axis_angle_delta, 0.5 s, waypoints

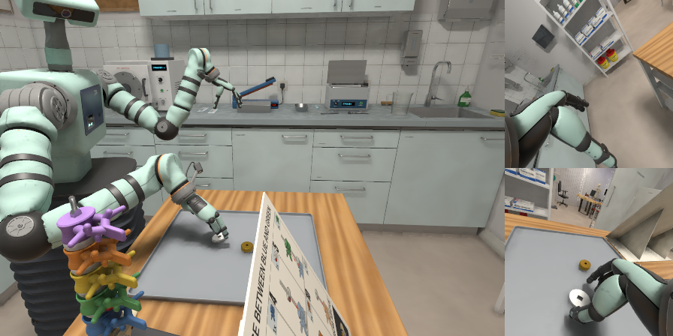R 445 -358 885, 34 21 -92, 49 -87 -2, 31, tips 13 9 104, 13 70 105, 5 36 62. L 535 167 1108, 0 0 -100, -100 0 0, 81, tips 13 10 103, 18 -89 104, 3 -90 105. Base. Camera 417 -988 1305, 17 91 -37, 98 -19 -1

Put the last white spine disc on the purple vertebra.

right position: 0.0 0.1 -1.7; gripper: 2.7; thumb: 0.0 0.3 0.0; index: 0.0 -0.2 0.0; middle: 0.0 0.0 0.1
base: 0.0 0.0 0.0
